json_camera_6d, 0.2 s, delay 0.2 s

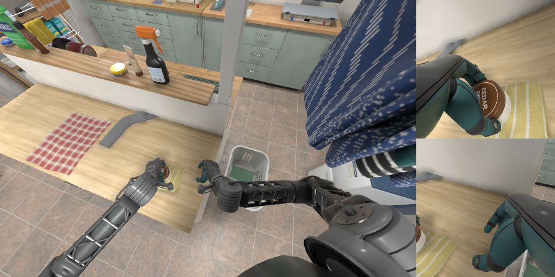R -41 152 619, -55 37 75, 14 -84 52, 27, tips 15 18 124, 15 76 125, 7 43 75, -10 40 66. L -215 165 652, -1 49 87, 20 86 -48, 60, tips 15 -12 124, 24 -86 126, 6 -86 125, -11 -43 56. Base. Camera 722, 0 -50 -87
{"right": {"position": [-0.041, 0.152, 0.619], "rotation": [-0.821, -0.394, -0.413, 0.142, -0.842, 0.520], "gripper": 0.027, "thumb": [0.015, 0.018, 0.124], "index": [0.015, 0.076, 0.125], "middle": [0.007, 0.043, 0.075], "ring": [-0.010, 0.040, 0.066]}, "left": {"position": [-0.215, 0.165, 0.652], "rotation": [0.980, -0.168, 0.106, 0.198, 0.855, -0.479], "gripper": 0.060, "thumb": [0.015, -0.012, 0.124], "index": [0.024, -0.086, 0.126], "middle": [0.006, -0.086, 0.125], "ring": [-0.011, -0.043, 0.056]}, "base": [0.000, 0.000, 0.000]}

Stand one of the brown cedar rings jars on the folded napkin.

{"right": {"position": [-0.041, 0.152, 0.619], "rotation": [-0.821, -0.394, -0.414, 0.142, -0.842, 0.520], "gripper": 0.027, "thumb": [0.015, 0.017, 0.124], "index": [0.015, 0.076, 0.125], "middle": [0.007, 0.043, 0.074], "ring": [-0.010, 0.041, 0.066]}, "left": {"position": [-0.207, 0.171, 0.661], "rotation": [0.980, -0.167, 0.106, 0.197, 0.855, -0.480], "gripper": 0.045, "thumb": [0.017, -0.040, 0.119], "index": [0.023, -0.072, 0.125], "middle": [0.006, -0.071, 0.122], "ring": [-0.010, -0.042, 0.057]}, "base": [0.000, 0.000, 0.000]}
